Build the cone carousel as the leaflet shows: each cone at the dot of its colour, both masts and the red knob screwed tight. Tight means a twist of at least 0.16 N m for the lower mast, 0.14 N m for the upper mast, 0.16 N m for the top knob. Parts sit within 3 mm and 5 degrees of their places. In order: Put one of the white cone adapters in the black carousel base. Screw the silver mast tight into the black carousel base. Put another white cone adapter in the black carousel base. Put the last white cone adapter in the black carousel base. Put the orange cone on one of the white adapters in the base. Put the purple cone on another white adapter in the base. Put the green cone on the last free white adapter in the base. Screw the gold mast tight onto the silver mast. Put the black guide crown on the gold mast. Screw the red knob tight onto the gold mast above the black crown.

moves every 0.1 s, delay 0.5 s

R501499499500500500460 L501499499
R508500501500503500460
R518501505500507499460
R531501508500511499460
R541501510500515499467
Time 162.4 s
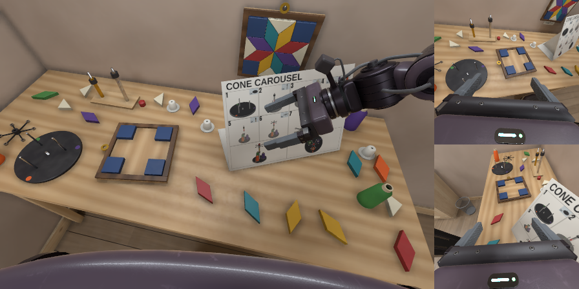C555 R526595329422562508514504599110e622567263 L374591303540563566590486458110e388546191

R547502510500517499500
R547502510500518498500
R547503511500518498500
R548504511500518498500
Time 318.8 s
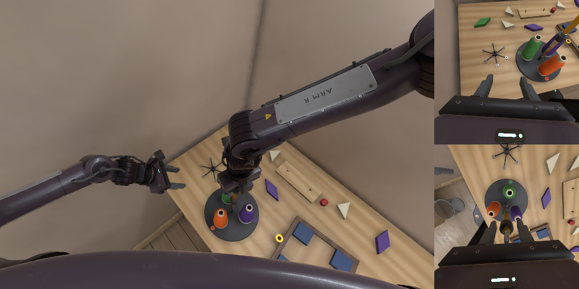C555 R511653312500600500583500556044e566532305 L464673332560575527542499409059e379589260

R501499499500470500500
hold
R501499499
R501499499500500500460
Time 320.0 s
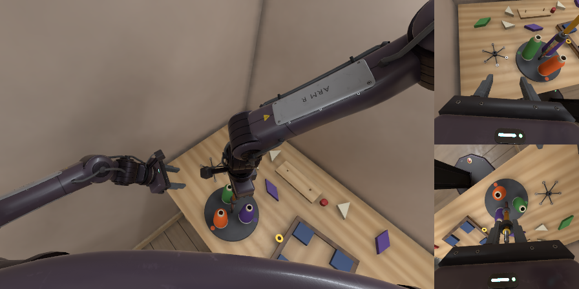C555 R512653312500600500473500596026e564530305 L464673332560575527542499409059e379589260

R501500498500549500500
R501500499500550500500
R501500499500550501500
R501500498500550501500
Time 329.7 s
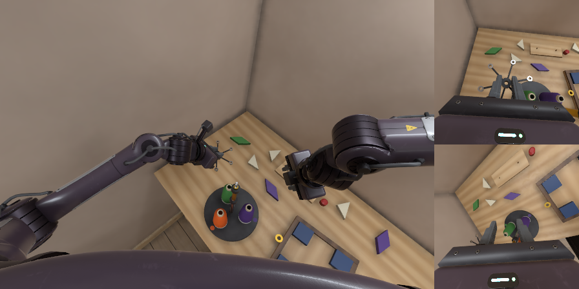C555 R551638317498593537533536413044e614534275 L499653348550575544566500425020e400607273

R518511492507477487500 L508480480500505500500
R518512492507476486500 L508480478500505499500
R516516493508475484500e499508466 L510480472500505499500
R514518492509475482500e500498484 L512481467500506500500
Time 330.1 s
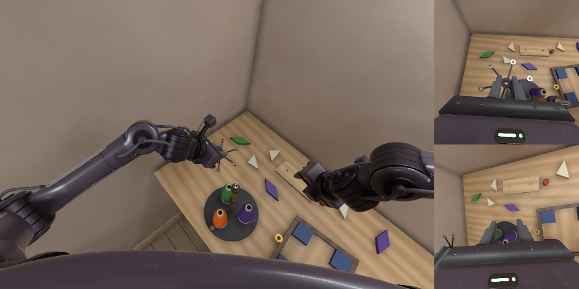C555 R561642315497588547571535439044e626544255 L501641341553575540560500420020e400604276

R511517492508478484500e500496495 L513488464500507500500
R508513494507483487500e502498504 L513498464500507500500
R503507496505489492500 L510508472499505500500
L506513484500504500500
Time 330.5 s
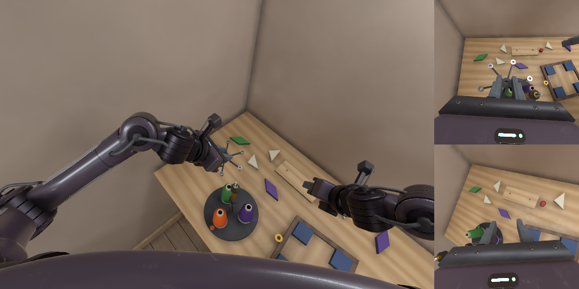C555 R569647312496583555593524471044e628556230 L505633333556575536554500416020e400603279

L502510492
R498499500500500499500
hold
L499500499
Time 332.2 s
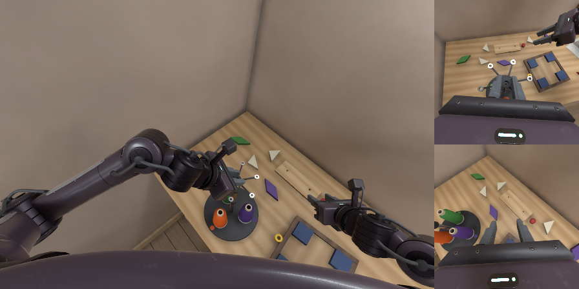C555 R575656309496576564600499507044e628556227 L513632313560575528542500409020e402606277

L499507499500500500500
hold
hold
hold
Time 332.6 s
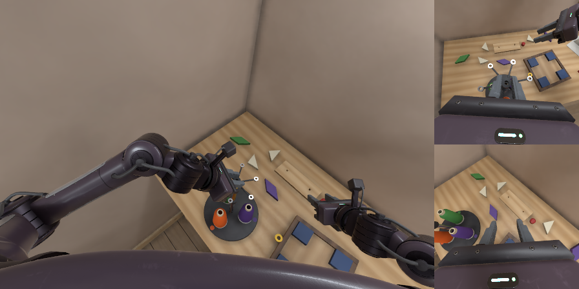C555 R575656309496576564600499507044e628556227 L513635313560575528542500409020e401606275

L499504500
L499510500e501505494
L499510499e500505493
L499505498500500500517
hold
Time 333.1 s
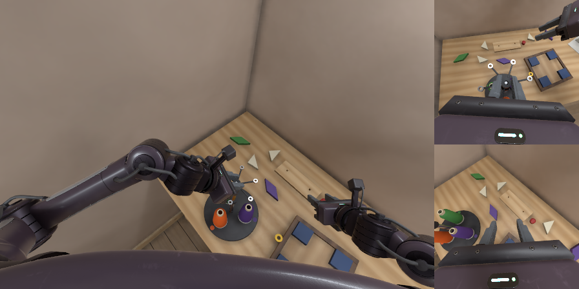C555 R575656309496576564600499507044e628556227 L513638313560575528542500409020e400607274

L499501499
hold
hold
hold
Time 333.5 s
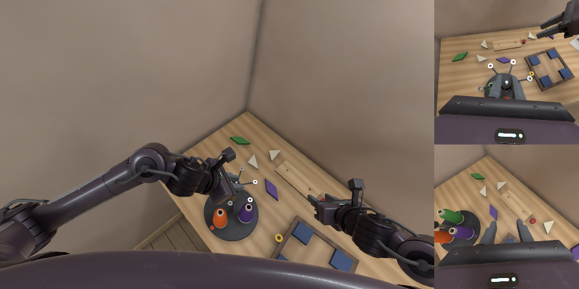C555 R575655309496576564600499507044e628555226 L513641313560575527542500409020e400608272

hold
hold
R508501505497495497506 L495492497
R519504511493490492500 L492484496
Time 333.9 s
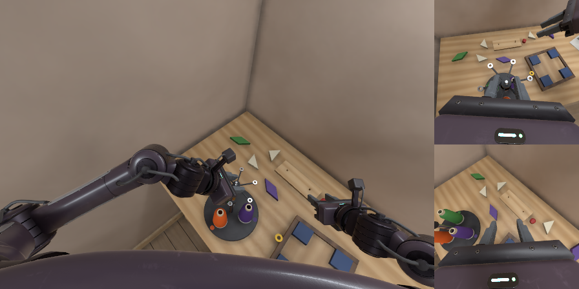C555 R575655309496576564600499507044e628556226 L513642313560575527542500409032e400608271

R530508515489485488500 L489478495
R535513517486480486500 L487476494
R536519517485478487500 L489480495
R533526516485478488500 L492485497
R528532513485477489500 L495492498
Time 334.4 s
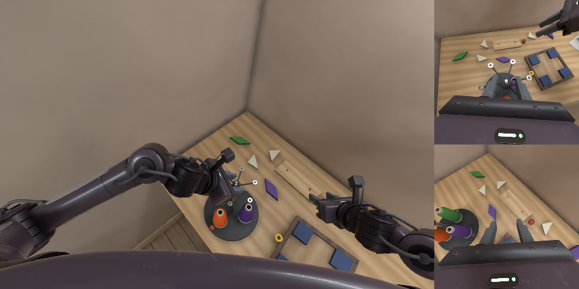C555 R578656311495578562599496512044e628555226 L512639313560575527542500409037e400608272

R524536509485476490500e493510548
R519538506486475491500
R514541503486475493500
R511541501486476495500
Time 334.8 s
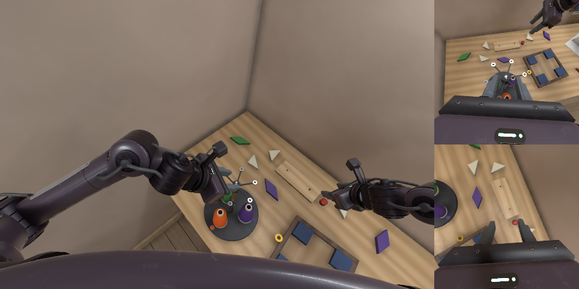C555 R593663318496590544589483543050e629556234 L508630311560575528542500409037e397604274

R507539499487478496500
R503532497489482497500
R501523497492487498500
R500512497496493499500
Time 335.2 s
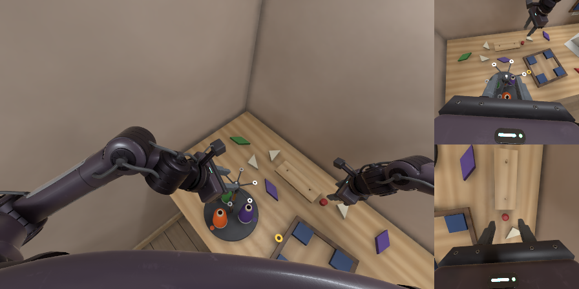C555 R603680322497598521563485576050e626560254 L507629310560575527542500409037e397603275

hold
L499499498
hold
hold
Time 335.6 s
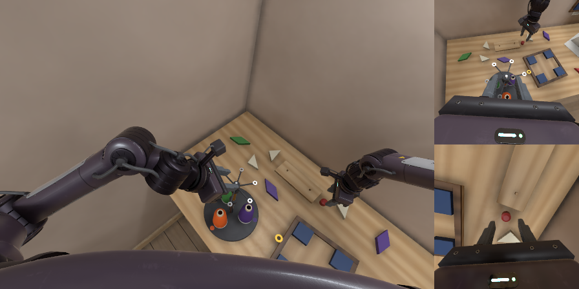C555 R606696322499600502537499593050e617567272 L507629310560575527542500409037e397603274

R499499500
R499499500 L498500500
R499499500 L498499500
hold
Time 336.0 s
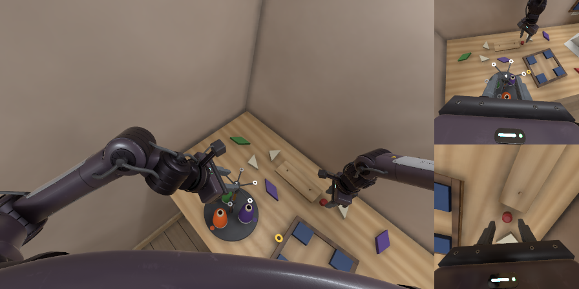C555 R606699322499600500533500594050e614570275 L507629310560575527542500409037e397603275

hold
L499500499
hold
R499503499500499500500
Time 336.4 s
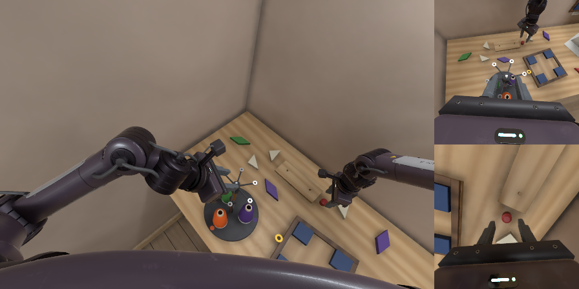C555 R606699322499600500533500594050e614570275 L507629310560575527542500409037e397603275

R499512499500499499500
R500518499500499499500
R499518499
R499515499
R499511498
R499506499
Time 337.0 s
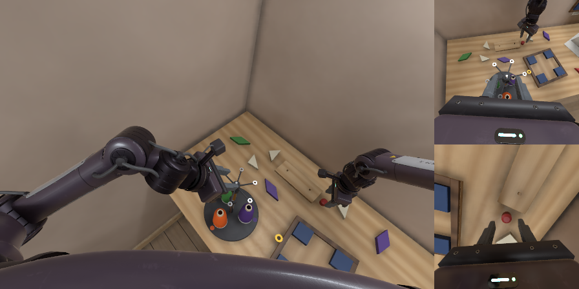C555 R606699322499600500533500595050e614570276 L507629311560575527542500409037e397603275

R499502499
hold
hold
R499499499500500500460
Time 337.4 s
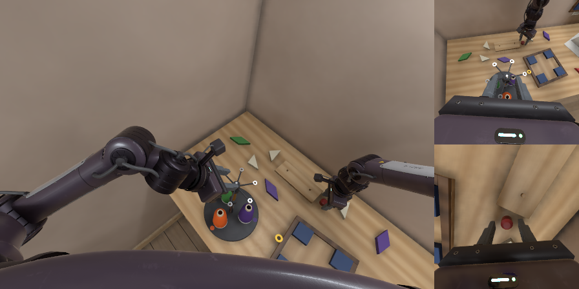C555 R606707322500600500532500595050e610576278 L507629311560575527542500409037e397603275

R499499499500500500460
R499499499500500500460
hold
R500498499500500500460
R500498499500500499472
hold
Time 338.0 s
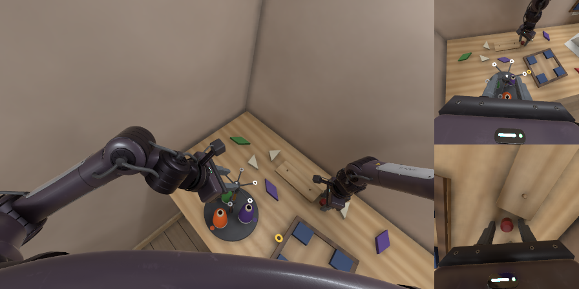C555 R606709322499600500532500595050e609577279 L507629311560575527542500409037e397603275

R499499499500500500500
R499495499
R499488499
R499481500
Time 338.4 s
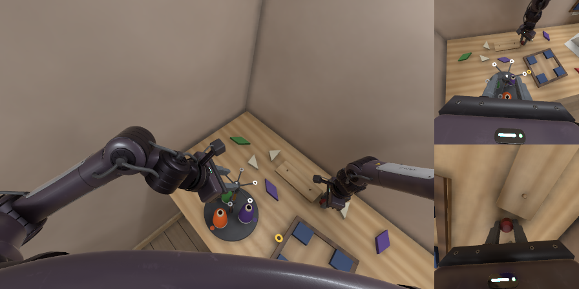C555 R606709322499600500532500595027e609577279 L507629311560575527542500409037e397603275

R499476500
R498479499
R498489499
R499497499
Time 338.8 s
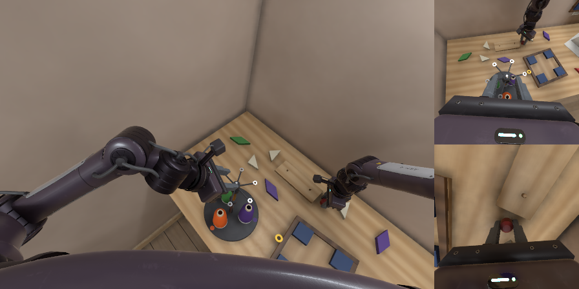C555 R606708322500600500532500595027e609577278 L507629310560575527542500409037e397603275

hold
hold
hold
hold
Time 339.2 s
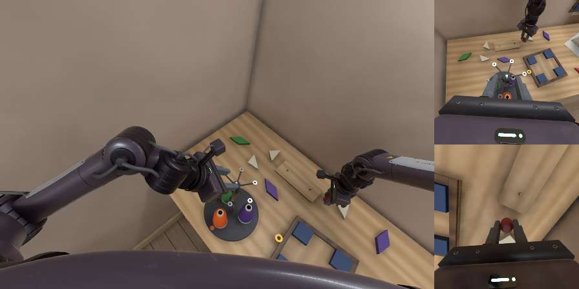C555 R606700322500600500532500595027e613571276 L507629311560575527542500409037e397603275

hold
R500499498
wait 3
R497488500500499500500
R495475502500497500500
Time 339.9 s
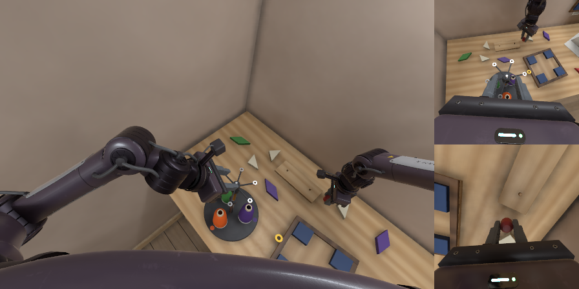C555 R606700322500600500532500595027e613570276 L507629311560575527542500409037e397603275

R491462505500495500500
R488454506500494500500
R487451507500494500500e506476497
R487453508499494500500e503478499
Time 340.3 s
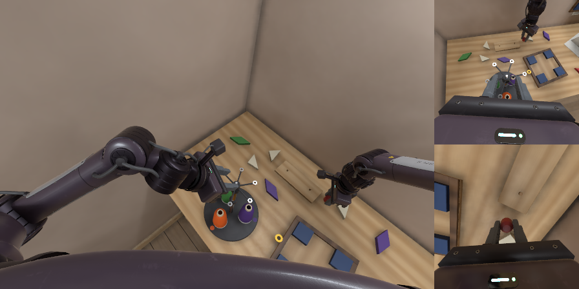C555 R606699322500600499532501595027e613570276 L507629311560575527542500409037e397603275

R484454510499494500500e500479503
R481455512500494500500e498481503
R478455514500493500500
R476456515499494500500
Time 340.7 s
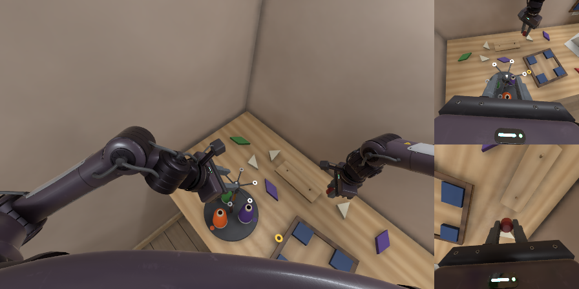C555 R602682324500600500524500597027e617562273 L507629310560575527542500409037e397603275

R474458519499494500500
R474460521500494500500
R472463521500494500500
R469465520500493500500
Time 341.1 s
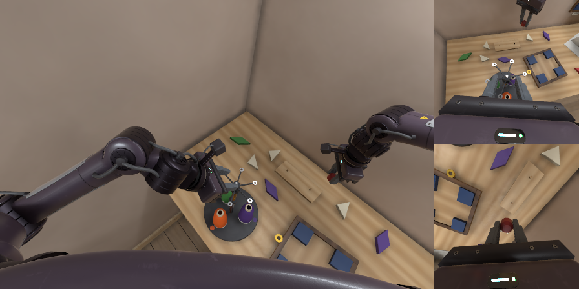C555 R595662330499600500515500599027e619552271 L507629311560575527542500409037e397603275

R465469521500493500500
R463473523500494500500
R464478524500494500500e467485529
R467483523500494500500e465481526
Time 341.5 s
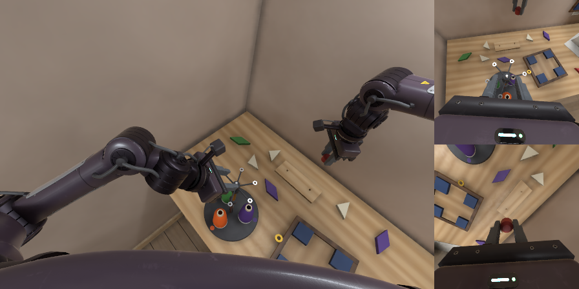C555 R585644338499600500506500600027e615546276 L507629311560575527542500409037e397603274

R473489519501496500500
R480494514501497500500
R489498507
R497499501
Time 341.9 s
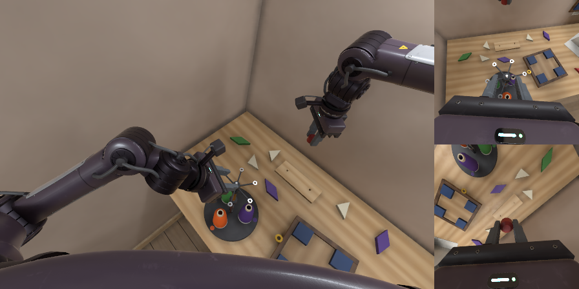C555 R570632348499600499496501600027e606540286 L507629310560575527542500409037e397603274

hold
hold
hold
hold
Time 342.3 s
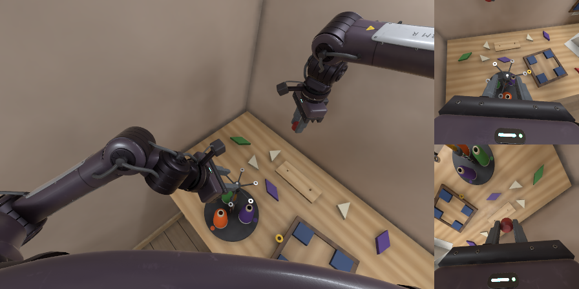C555 R560628355500600499490501599027e595535294 L507629310560575527542500409037e397603274

B497502500
B490506500
B479511501
B468517501
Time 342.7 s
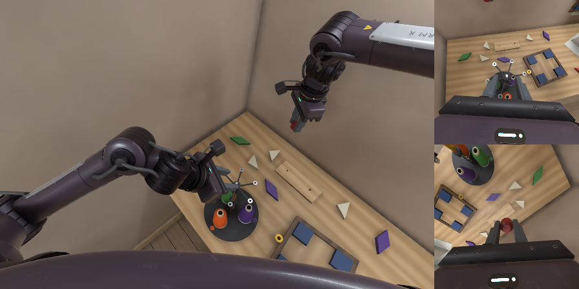C555 R559628356499600500489500599027e594535295 L507629310560575527542500409037e397603274

B458522501
B451526501
R498498497500500499500 B446528502
B445529501
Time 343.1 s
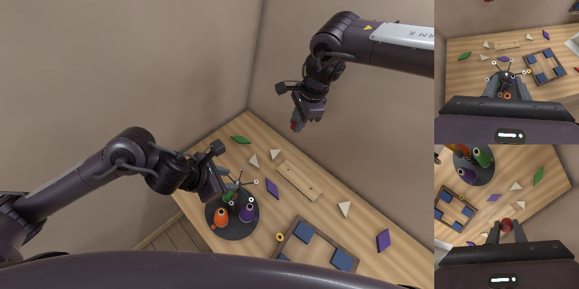C555 R558628355499600499489501599027e594535294 L506629310560576527542500409037e396603273

B446529501
B449527501
B453525501
B461521501
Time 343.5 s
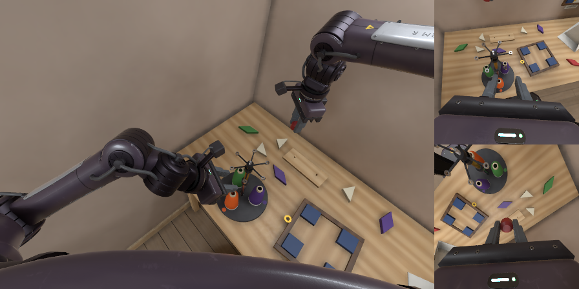C555 R558627355499600500489500599027e596535297 L506629309560575527542500409037e398603277

B470516501
B481510501
B491504500
hold
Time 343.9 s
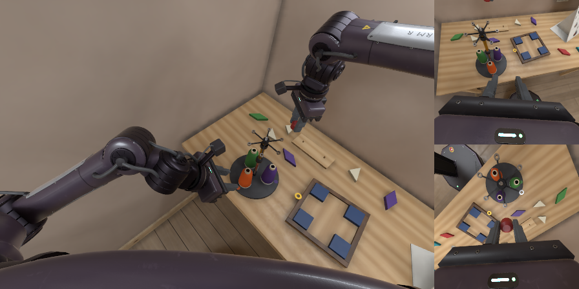C555 R559628357500600499489501599027e596535298 L507629311560575527542500409037e399603277

hold
hold
hold
hold
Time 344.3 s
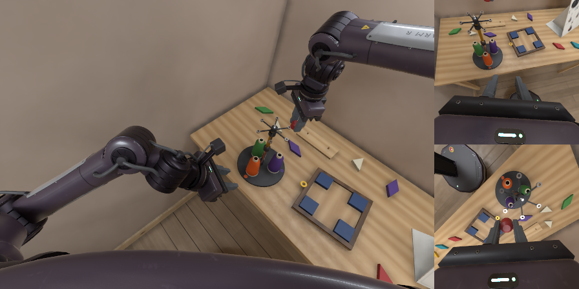C555 R560627357500600500489500599027e595535297 L507629312560575528542500409037e398603277

hold
hold
hold
hold
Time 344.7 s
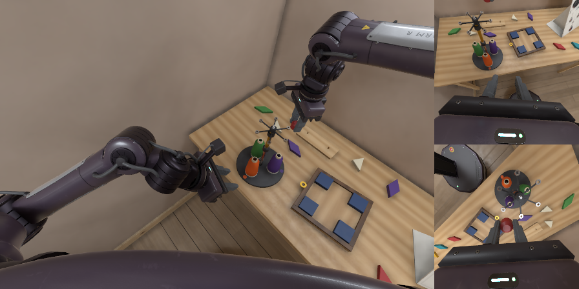C555 R559628356500600499489501599027e593535294 L506629310560575527542500409037e396603273

R491500506500499500500
R481501512500497500500
R475506517500496500500
R474512518501496500500
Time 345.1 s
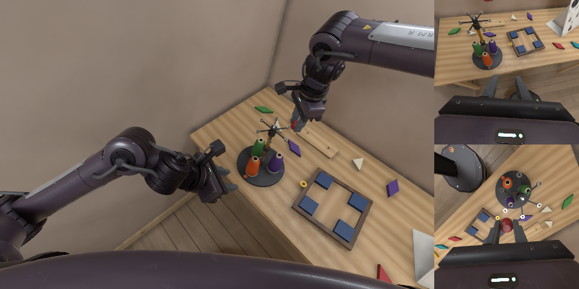C555 R559628356500600500489500599027e594535295 L507629310560575527542500409037e397603275

R480515514501496500500
R489514508
R496508502501499500500
hold
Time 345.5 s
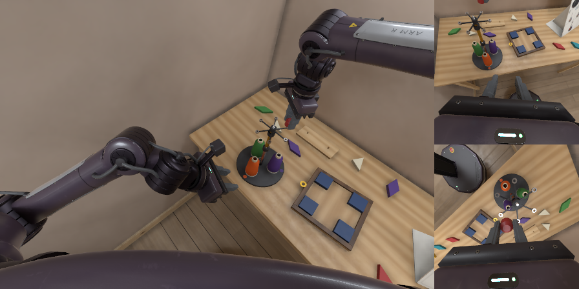C555 R554629360500600499486501599027e589535298 L507629310560575527542500409037e397603274

hold
hold
R500499499
hold
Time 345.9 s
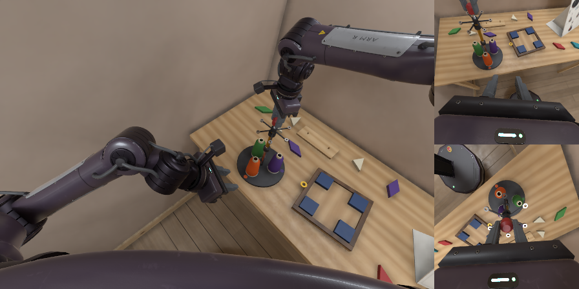C555 R547635366500600499482501598027e580540303 L507629310560575527542500409037e398603274

hold
R501500498499499501500
R501502498
R501506498500500500500
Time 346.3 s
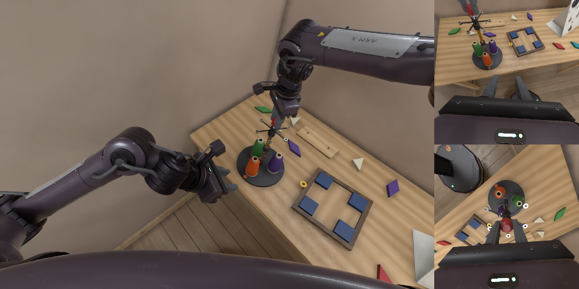C555 R546635366500600500482500598027e579540303 L507629310560575527542500409037e397603274

R500508498
R500508499
R500506499
hold
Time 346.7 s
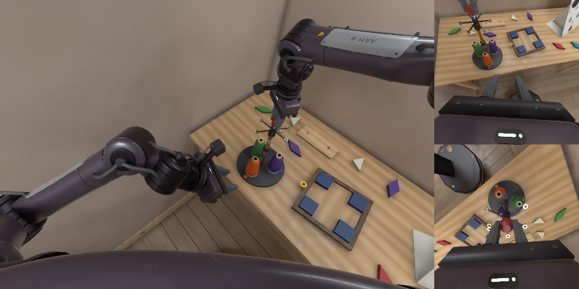C555 R547635366499600499481501598027e579540303 L507629310560575527542500409037e397603274

hold
hold
R501503498
R501505499500504500500
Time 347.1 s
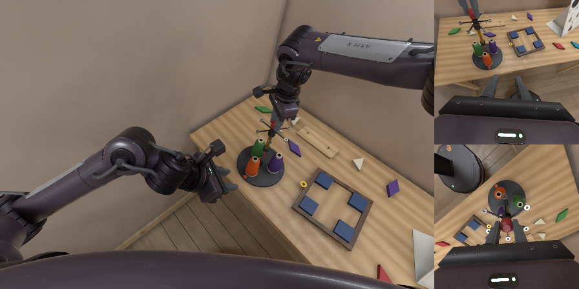C555 R547639366499600499481501598027e579542304 L507629310560575527542500409037e397603274

R500505499500523500500
R500505499500543500500
R500505499500553500500
R500505499500555500500e500509501
R500505499500555500500e499506501
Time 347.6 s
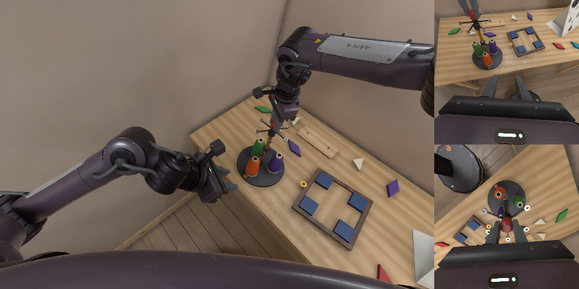C555 R547639366499600499482500598027e579542304 L507629310560575527542500409037e397603275

R500504499500555500500e499505501
R501505499500555500500e498505501
R501505499500555500500e499504501
R500504498500555500500e497504501 L500500499
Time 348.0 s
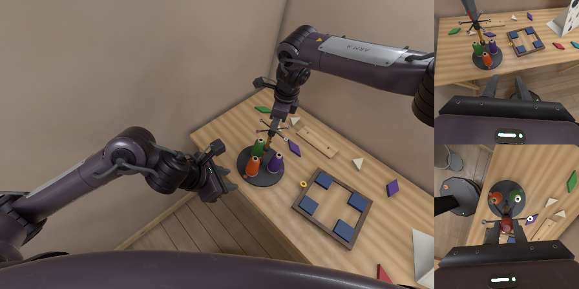C555 R546639367499600500544501590027e579546305 L507629311560575527542500409037e397603275

R500504498500555500500e497505501
R500504498500555500500e497503501
R500504498500555501500e499503500
R500504498500555501500e497503501 Le501500501
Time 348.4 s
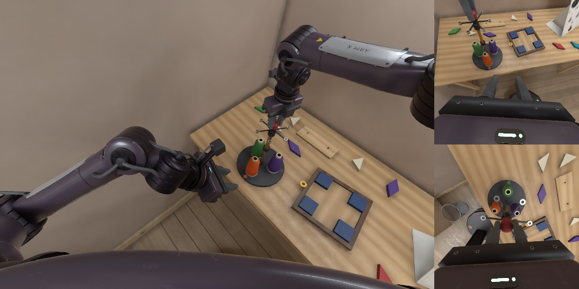C555 R546639367500600500596500529027e579547305 L507629311560575527542500409037e397603275

R499504498500555500500e495501502
R499505498500555500500e496502502
R500505498500555501500e499504501
R500505498500555501500e498505501 Le501502503
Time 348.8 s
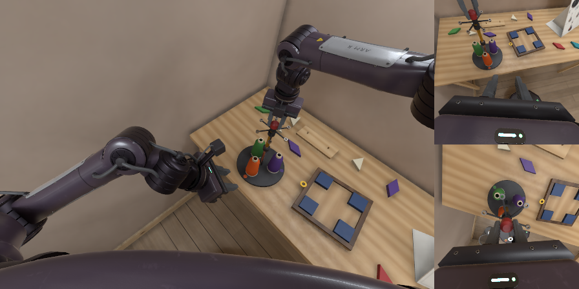C555 R546639367500600500591500458027e580547305 L507629311560575527542500409037e397603275

R500505499500555500500e498506501
R500505499500555500500e498505501
R500505499500556501500e499503501
R500505498500555500500e498504501 Le501501501
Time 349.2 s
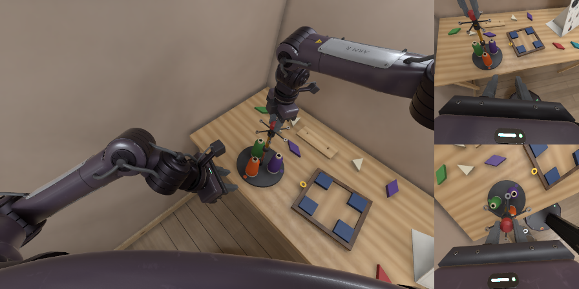C555 R546640367501600500520500402027e579548305 L507630311560575527542500409037e397604274

R500505498500555500500e497503501
R500505498500555500500e500505501
R500505499500555500500e499503501
R500505499500555500500e499505501
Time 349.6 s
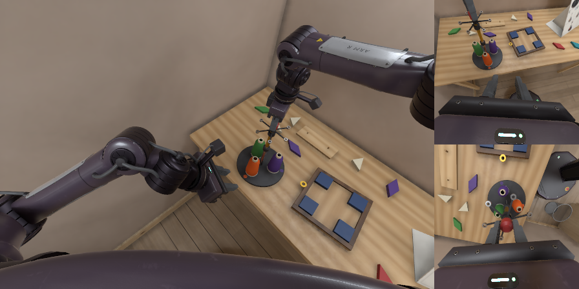C555 R547639367501600500441500419027e580547305 L507629311560575527542500409037e397603275

R500505499500551500500
R500505499500533500500
hold
hold
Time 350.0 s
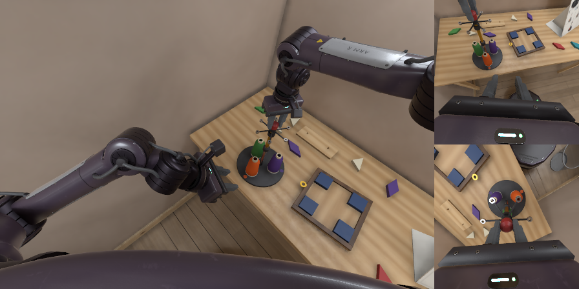C555 R547640367501600500402501478027e580548305 L507630311560575527542500409037e397603275

hold
R500505499500500500515
hold
hold
